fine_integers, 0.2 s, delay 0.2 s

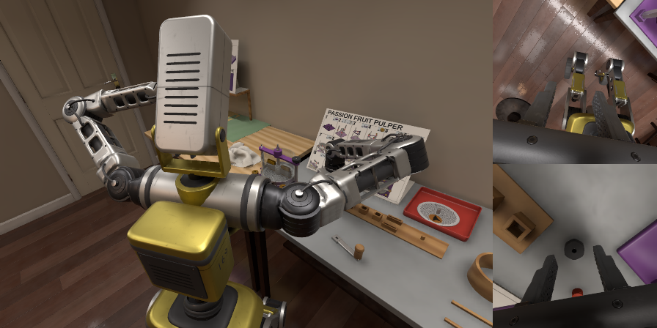R 469 -294 46, 0 0 -100, -51 86 0, 48. L 246 174 323, 0 0 -100, -4 -100 0, 48. Base. Camera -339 -269 704, 78 31 -54, 31 -95 -10
46916,-29411,4604,-8240,30311,46,4770,24616,17367,32295,31394,-651,19,4798,0,0,0

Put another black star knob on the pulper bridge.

46929,-29363,3807,-8311,30244,-29,4771,24602,17382,32289,31393,-651,13,4798,0,-3,-2
